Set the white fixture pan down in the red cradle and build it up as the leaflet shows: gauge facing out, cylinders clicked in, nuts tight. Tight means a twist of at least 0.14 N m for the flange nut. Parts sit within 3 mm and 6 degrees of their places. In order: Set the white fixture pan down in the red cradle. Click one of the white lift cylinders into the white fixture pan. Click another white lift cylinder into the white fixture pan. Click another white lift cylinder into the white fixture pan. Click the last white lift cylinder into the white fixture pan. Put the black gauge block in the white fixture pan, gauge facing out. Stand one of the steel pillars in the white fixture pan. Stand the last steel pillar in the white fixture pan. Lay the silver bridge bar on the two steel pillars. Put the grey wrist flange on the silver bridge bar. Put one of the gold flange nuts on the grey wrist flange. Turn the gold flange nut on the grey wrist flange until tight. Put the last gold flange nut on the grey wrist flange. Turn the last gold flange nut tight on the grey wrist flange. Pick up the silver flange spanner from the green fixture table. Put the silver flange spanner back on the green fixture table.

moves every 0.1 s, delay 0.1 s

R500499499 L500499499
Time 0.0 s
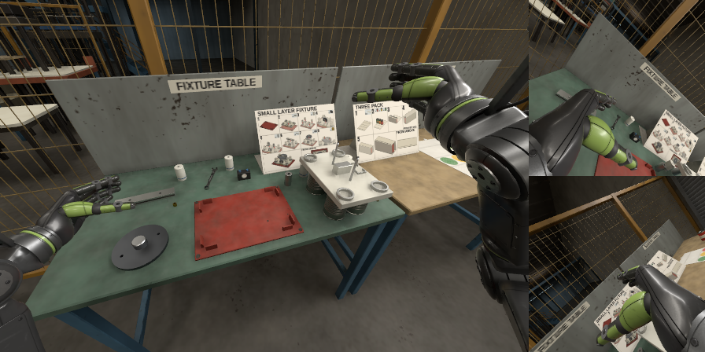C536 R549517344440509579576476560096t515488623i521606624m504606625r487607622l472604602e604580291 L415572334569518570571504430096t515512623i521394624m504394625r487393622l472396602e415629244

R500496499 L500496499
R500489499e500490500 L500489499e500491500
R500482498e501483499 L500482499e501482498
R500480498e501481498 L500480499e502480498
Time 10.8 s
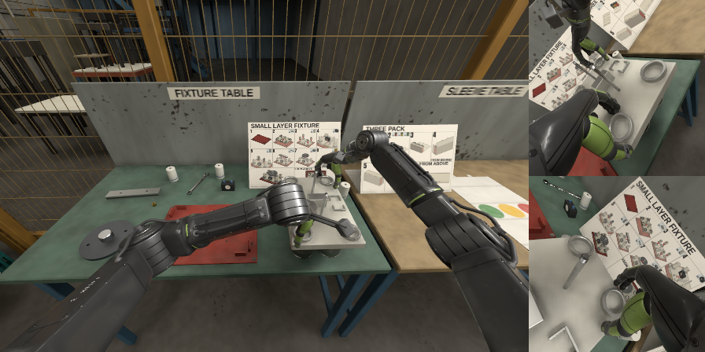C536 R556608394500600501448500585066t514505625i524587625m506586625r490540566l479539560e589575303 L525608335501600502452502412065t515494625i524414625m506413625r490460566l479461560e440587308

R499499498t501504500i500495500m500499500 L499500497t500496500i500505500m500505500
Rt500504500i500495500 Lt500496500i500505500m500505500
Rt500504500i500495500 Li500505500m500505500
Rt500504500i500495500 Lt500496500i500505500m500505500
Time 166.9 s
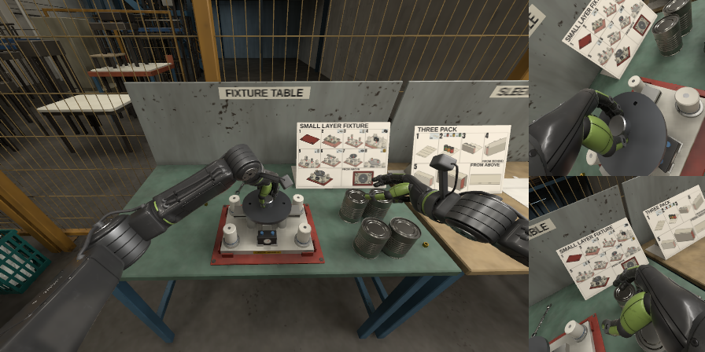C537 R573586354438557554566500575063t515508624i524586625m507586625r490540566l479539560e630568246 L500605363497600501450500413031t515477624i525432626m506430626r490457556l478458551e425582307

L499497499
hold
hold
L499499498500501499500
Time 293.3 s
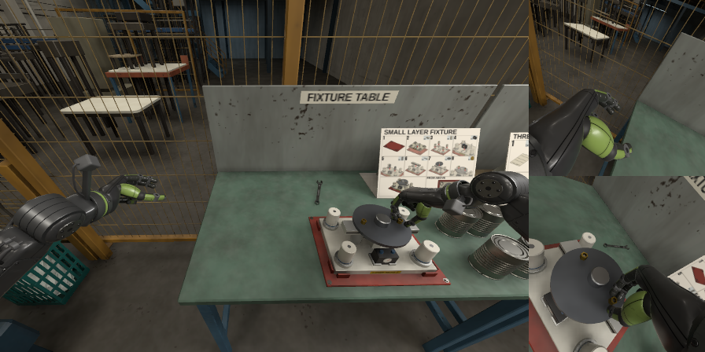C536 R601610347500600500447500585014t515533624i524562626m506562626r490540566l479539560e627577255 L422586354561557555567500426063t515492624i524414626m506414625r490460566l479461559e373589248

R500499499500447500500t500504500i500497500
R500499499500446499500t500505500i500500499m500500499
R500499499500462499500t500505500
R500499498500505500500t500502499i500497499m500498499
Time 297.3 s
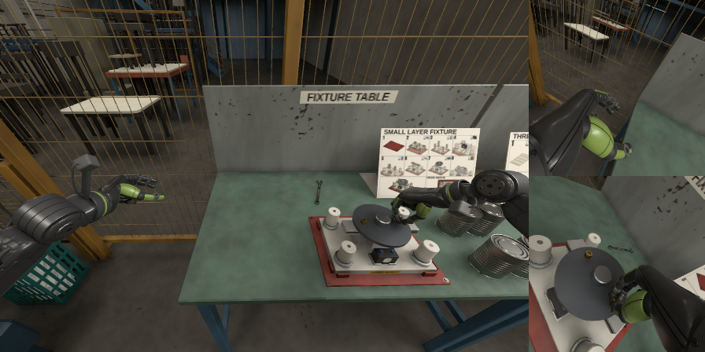C536 R601610347500600499455501589003t515541623i524557625m505559625r490540563l479539556e627577256 L422586354561557555567500426063t515492624i524414626m506414625r490460566l479461559e373589248

R498498501501546500500m500490495r500500497l500500498e495515500
R499498501501548500500r500500497l500500498
R499499501501551500500
R499498502501549500500r500501497l500501498
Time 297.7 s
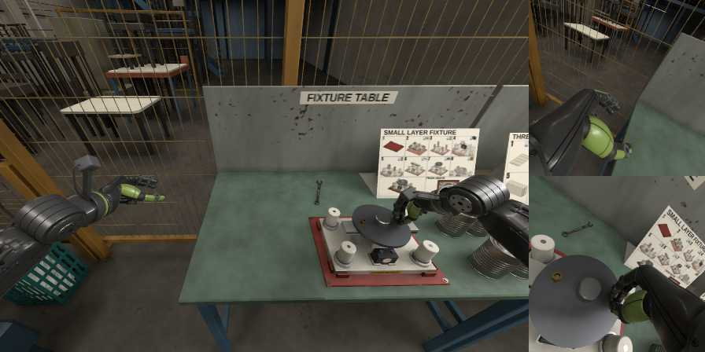C536 R600611347500600500523500597002t515540623i524557625m505558625r490540559l479540554e626581255 L422586354561557555567500426063t515492624i524414626m506414625r490460566l479461559e373590248

R500498501500531500500
Rt505516493i498495498l500501498
Rt504513494i498495498m500492496r500501499
Rl500501499
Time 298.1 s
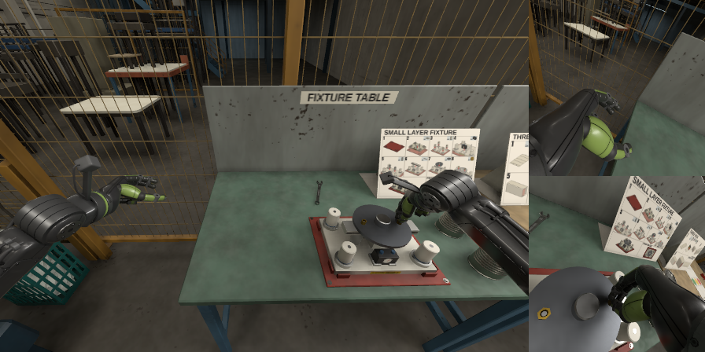C536 R600610348500600501557499582000t513544622i523553624m505558624r490541557l478541552e621587263 L422586354561557555567500426063t515492624i524414626m506414625r490460566l479461559e373590248

Rt504513495
Rt503505498i499500500m500496498r500500502l500499501
Rt503493501i500507501m501503500r500499506l501498506
Rt502485503i501511502m501507501r500499505l501498505
Rt502483503i501512502m501507501l500499503
Rt501483503r500498503l500500502
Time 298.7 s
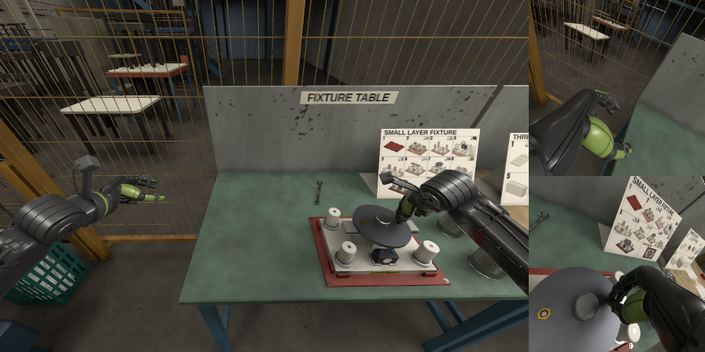C536 R600609348500600501557499582003t515541622i523559625m506560625r491541561l479540556e621587263 L422586354561557555567500426063t515492624i524414626m506414625r490460566l479461559e373590248

R500500499t500493501i500502500r500499503l500500502
Rt500499500
R500499499500495500500t500502500l500500502e505494496
R500499498500475500500r500501501
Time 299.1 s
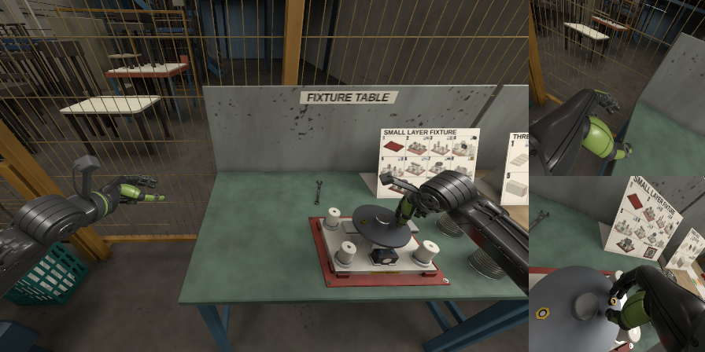C536 R600610348500600500557500582024t515526625i524565625m506565625r491539564l479539558e621587263 L422586354561557555567500426063t515492624i524414626m506414625r490460566l479461559e373590248

R501499498500455500500t500502500
R502498498500450500500
R502498498501454500500e509482486
R501498499501468500500
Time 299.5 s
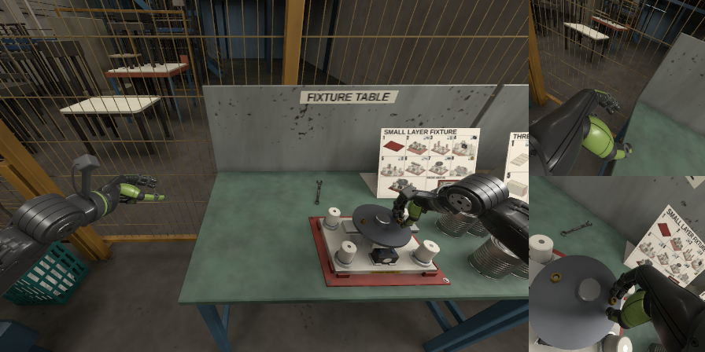C536 R600610347500600499506501600022t515529625i524565625m506565625r491540565l478539559e627579254 L422586354561557555567500426063t515492624i524414626m506414625r490460566l479461559e373589248

R500498500501486501500
hold
hold
R500500498
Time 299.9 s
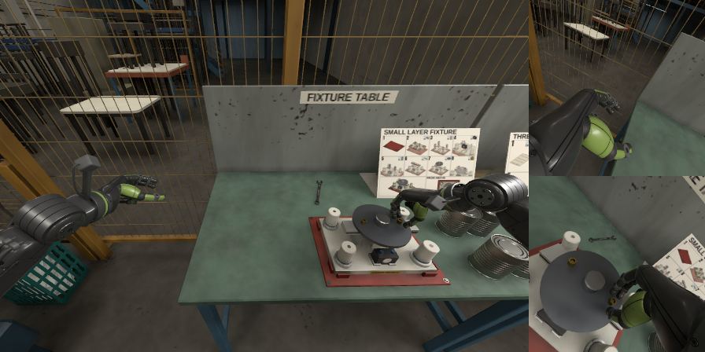C536 R600610347500600500477500597021t515529625i524565625m506565625r491540565l478539559e628576253 L422586354561557555567500426063t515492624i524414626m506414625r490460566l479461559e373589248

R500501498500497500500
R500501499500481500500
R501500499500464500500
R501499500500468500500
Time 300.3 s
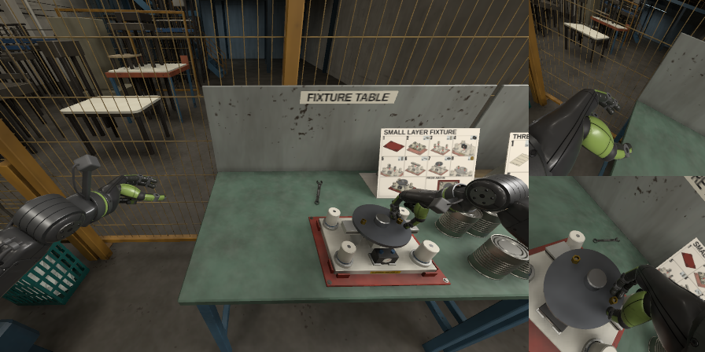C536 R600611347500600500465500594021t515529625i524565625m506565625r491540565l478539559e627577253 L422586354561557555567500426063t515492624i524414626m506414625r490460566l479461559e373589248

R499498500501484500500
hold
Rt500502500i500499500m500499500
R500499498t500506500i500495500m500495500
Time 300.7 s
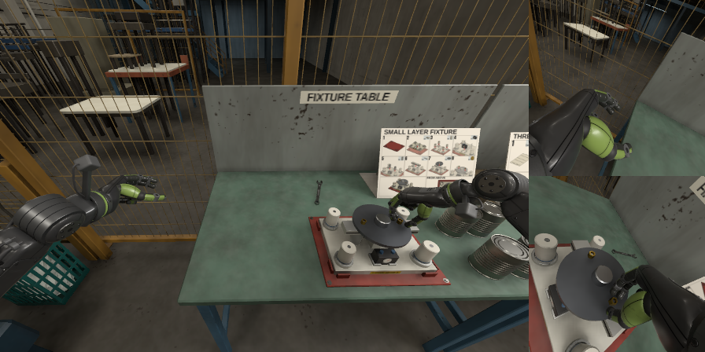C536 R600611347500600501439499579021t515529625i524565625m506565625r491540565l478539559e626579257 L422586354561557555567500426063t515492624i524414626m506414625r490460566l479461559e373589248

hold
Rt500505500i500495500m500495500
Rt500505500i500495500m500495500
Rt500505500i500496500m500494500
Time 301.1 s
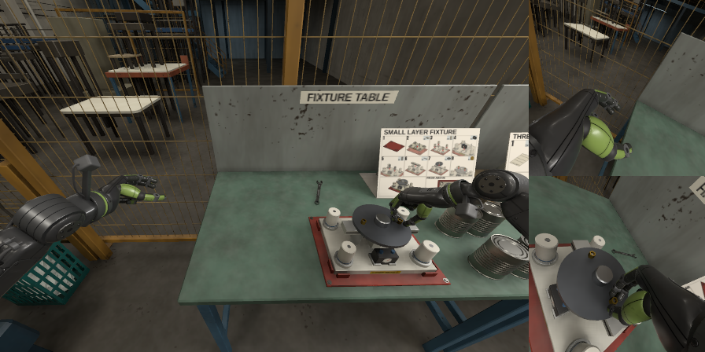C536 R600611347500600501439499580011t515535625i524560626m506561626r491540565l478539559e626579257 L422586354561557555567500426063t515492624i524414626m506414625r490460566l479461559e373589248

Rt500501499i500498499m500499499
Rt501509496i499495498m500496497r499500499l501500499
Rt502515494i498493497m500493496r499500497l501500497
R500499499500512500500
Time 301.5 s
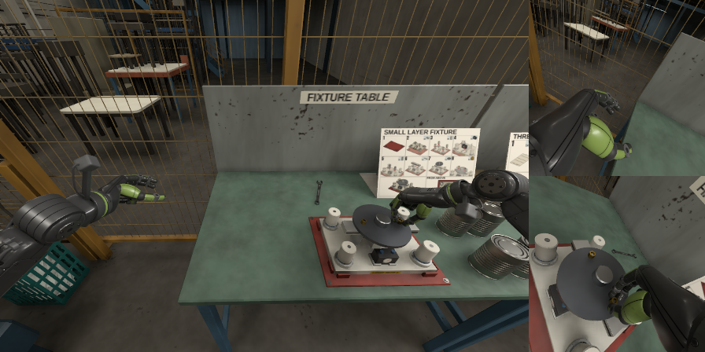C536 R600611347500600501439499580006t515537624i524558625m506559625r490540565l479539559e626579257 L422586354561557555567500426063t515492624i524414626m506414625r490460566l479461559e373589248

R499498499500531500500i498493498r500500497
R499498499500543500500t502514495r500500497l501500498e505494488
R499498499500546500500m499491496l501500498
R500499500500546500500t504516494i499493497m499490495r500500497l500500498
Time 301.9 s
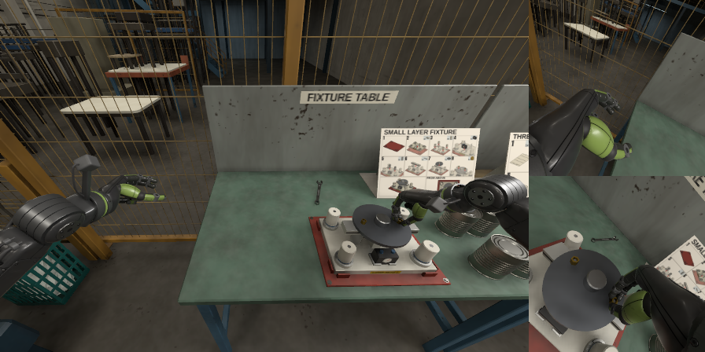C536 R600611347500600500482500598006t514538624i524557625m507560626r490540561l479540555e628577253 L422586354561557555567500426063t515492624i524414626m506414625r490460566l479461559e373589248

R500499501500550500500t503516494i499493497m499487494l500500498
R500499500501552500500t503512496i499497499m499489495r500501497l500500498
R500498500501536500500t505514495i499497499m499488495l500501498
R501498500500514500500t507516494i498496498
